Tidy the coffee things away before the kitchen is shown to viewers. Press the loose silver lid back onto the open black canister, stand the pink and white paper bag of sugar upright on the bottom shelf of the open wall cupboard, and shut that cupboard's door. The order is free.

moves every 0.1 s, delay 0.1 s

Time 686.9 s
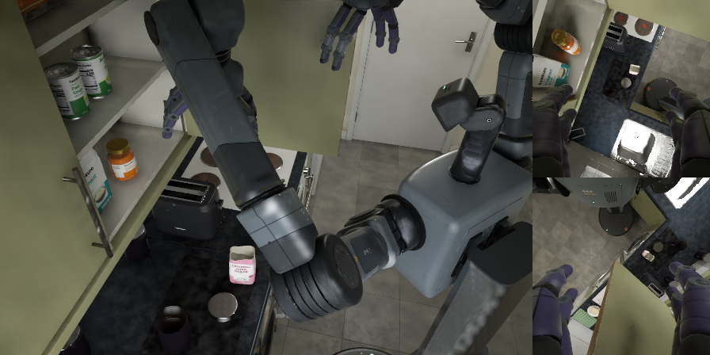C542 R552601478501600500415500448152t522413676i522587676m478587676r478413676e647587478 L468617423486595527599511511151t522588676i522412676m478412676r478588676e515623334

hold
L501506503500499499500
L501515508499498497500
L499527514499497494500
L498539521499496491500
L496547524499494490500e487510502
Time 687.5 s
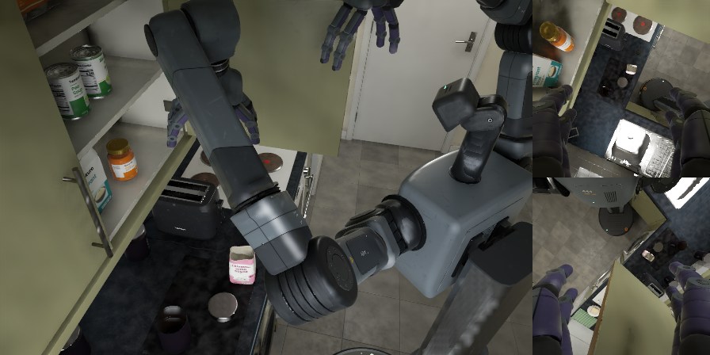C542 R553601478501600500415500448152t522413676i522587676m478587676r478413676e647587478 L469628429493596526599503516151t522588676i522412676m478412676r478588676e511625335

L496551524500494491500e488511501
L496551522501493492500e487515499
L497550521502493493500e488517498
L496551519503492494500e491517496
L494551518504492495500e493517495
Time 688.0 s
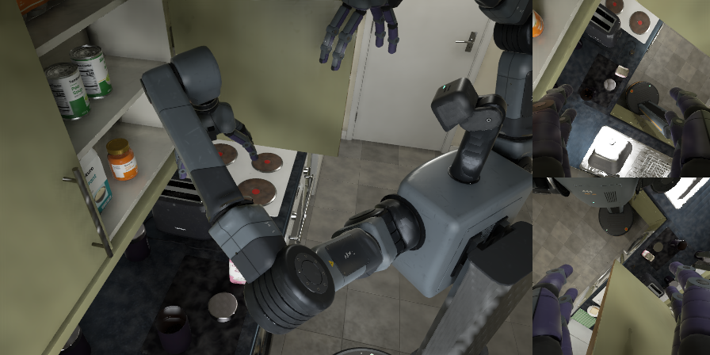C542 R552601478501600500415500448152t522413676i522587676m478587676r478413676e647587478 L467657441504596527595488529151t522588676i522412676m478412676r478588676e505633335

L492550517506491497500e498515493
L489549516507490499500e502513491
L488549512508490501500e507511488
L489550509509490503500e513508486
L489551505510489505500
